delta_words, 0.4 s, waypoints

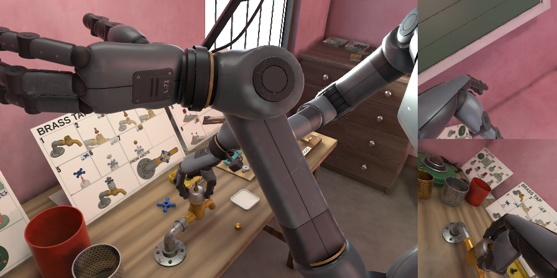R -30 583 636, 0 100 -1, -99 0 14, 36, tips 17 19 123, 26 71 125, 6 72 125, -14 42 56. L -158 96 332, -86 -17 49, 49 2 87, 96, tips 17 13 122, 29 -106 123, 6 -107 125, -18 -107 121. Base. Camera 721, 0 55 84, 100 0 0

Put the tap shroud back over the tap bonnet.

R down 8 tipleft 1 close 15t501513498i499493499m500493499r500500500 L away 1 B500500500
